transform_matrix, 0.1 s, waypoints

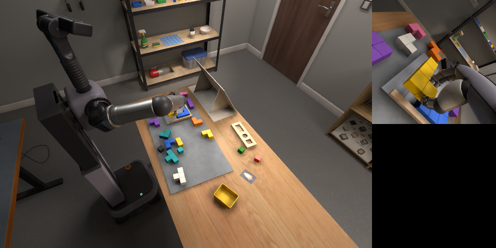R 479 -55 910, 0 0 -100, 19 98 0, 24, tips 12 21 104, 19 57 105, 5 57 105, -9 36 47. Base. Camera 84 -854 1820, 34 56 -76, 85 -53 -1
matrix: -0.982 0.188 0.000 0.479 0.188 0.982 0.001 -0.055 0.000 0.001 -1.000 0.910; gripper: 0.024; thumb: 0.012 0.021 0.104; index: 0.019 0.057 0.105; middle: 0.005 0.057 0.105; ring: -0.009 0.036 0.047
base: 0.000 0.000 0.000

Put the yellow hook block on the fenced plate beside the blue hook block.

matrix: -0.982 0.191 0.000 0.478 0.191 0.982 0.003 -0.055 0.001 0.003 -1.000 0.909; gripper: 0.009; thumb: 0.014 0.046 0.095; index: 0.018 0.044 0.101; middle: 0.004 0.044 0.100; ring: -0.009 0.037 0.047
base: 0.000 0.000 -0.001
